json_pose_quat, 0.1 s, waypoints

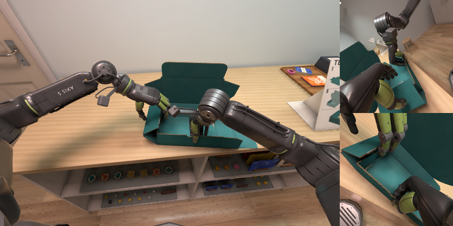R 442 -10 904, -27 -7 -96, 93 25 -28, 0, tips 15 38 124, 20 52 125, 4 50 126, -12 47 122, -28 49 109. L 458 146 977, 4 -19 -98, -18 97 -19, 67, tips 15 -6 124, 21 -88 125, 4 -88 125, -12 -88 121, -28 -91 109. Base. Head 12 46. Camera 101 17 1383, 68 14 -72, 20 -98 0
{"right": {"position": [0.442, -0.010, 0.904], "rotation": [0.089, -0.601, -0.786, 0.112], "gripper": 0.000, "thumb": [0.015, 0.038, 0.124], "index": [0.020, 0.052, 0.125], "middle": [0.004, 0.050, 0.126], "ring": [-0.012, 0.047, 0.122], "little": [-0.028, 0.049, 0.109]}, "left": {"position": [0.458, 0.146, 0.977], "rotation": [0.011, -0.089, 0.991, -0.095], "gripper": 0.067, "thumb": [0.015, -0.006, 0.124], "index": [0.021, -0.088, 0.125], "middle": [0.004, -0.088, 0.125], "ring": [-0.012, -0.088, 0.121], "little": [-0.028, -0.091, 0.109]}, "base": [0.000, 0.000, 0.000], "head": [0.201, 0.801]}

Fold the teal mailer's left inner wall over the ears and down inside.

{"right": {"position": [0.441, -0.010, 0.900], "rotation": [0.090, -0.602, -0.785, 0.116], "thumb": [0.019, 0.069, 0.109], "index": [0.020, 0.037, 0.118], "middle": [0.005, 0.044, 0.123], "ring": [-0.011, 0.040, 0.118]}, "left": {"position": [0.462, 0.170, 0.968], "rotation": [0.035, -0.094, 0.976, -0.194], "gripper": 0.068, "thumb": [0.015, -0.005, 0.124], "ring": [-0.012, -0.089, 0.121]}, "base": [0.000, 0.000, -0.001], "head": [0.186, 0.795]}
